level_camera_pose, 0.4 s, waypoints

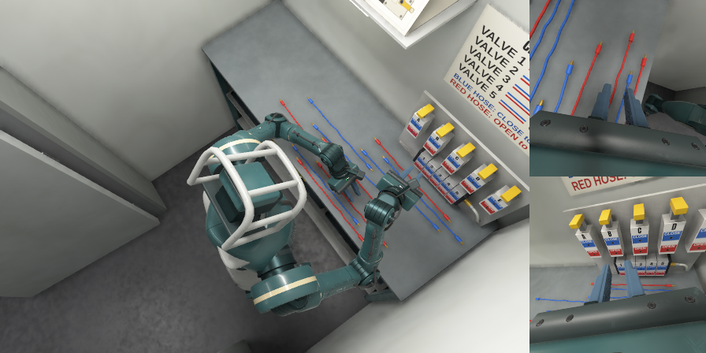R 314 1037 364, 62 44 65, 72 0 -69, 22. L 168 1273 373, 39 81 -44, -75 0 -66, 23. Base. Camera 1393, -12 93 34, 99 12 0
R578759341562544565572500431022 L542818343539581456425500434023 B500500500

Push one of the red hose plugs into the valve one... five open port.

L547832318534581453419500441023
